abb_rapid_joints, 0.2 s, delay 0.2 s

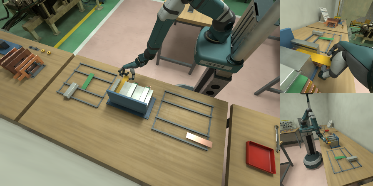R joints -34 51 111 -33 51, 544 370 78, 5 60 -80, 100 -7 1, 26, tips 16 18 106, 16 76 107, 6 43 74. Torso joints 743. Base. Camera 266 860 842, 17 -47 -87, -95 -33 -1
MoveAbsJ [-34.1,51.3,110.8,-33.0,50.7], vmax, fine, tool0;
g_MoveTo 26.4;
Set_thumb [15.9,18.1,106.2];
Set_index [16.3,75.6,107.4];
Set_middle [6.3,43.4,74.0];
Set_torso [743.4];
Set_base [0.0,0.0,0.0];

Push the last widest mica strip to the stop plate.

MoveAbsJ [-33.7,51.2,110.8,-32.7,50.1], vmax, fine, tool0;
g_MoveTo 20.6;
Set_thumb [16.9,22.1,106.2];
Set_index [17.3,70.6,107.4];
Set_middle [6.3,43.5,74.1];
